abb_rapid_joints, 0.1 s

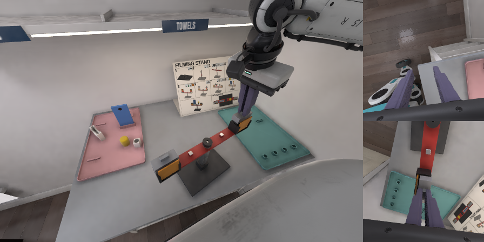R joints 138 67 -114 127 -74 108 -42, 333 -348 1106, 4 -27 -96, 99 12 1, 7. L joints 96 84 -74 131 -74 106 -51, 300 340 1057, 0 0 -100, 98 -19 0, 45. Torso joints 390. Base. Head -25 45. Camera 144 -34 1361, 64 -30 -71, -42 -91 0
T_ROB_R: MoveAbsJ [138.3,66.7,-114.0,126.6,-73.9,108.2,-41.6], vmax, fine, tool0;
T_ROB_R: g_MoveTo 6.9;
T_ROB_L: MoveAbsJ [96.5,84.0,-73.7,131.5,-73.9,106.2,-50.8], vmax, fine, tool0;
T_ROB_L: g_MoveTo 45.5;
Set_torso [389.7];
Set_base [0.0,0.0,0.0];
Set_head [-24.9,45.0];

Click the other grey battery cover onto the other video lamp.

T_ROB_R: MoveAbsJ [138.2,66.8,-114.0,126.6,-74.0,108.2,-41.6], vmax, fine, tool0;
T_ROB_R: g_MoveTo 0.0;
